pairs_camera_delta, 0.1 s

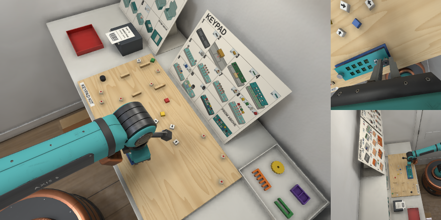R -88 140 652, -7 48 88, 35 83 -43, 19. Camera 721, 7 -48 -87

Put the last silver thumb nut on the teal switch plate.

position x=-1 y=+0 z=+3 rotation rx=+0.0 ry=+0.1 rz=+0.0 grip=-18
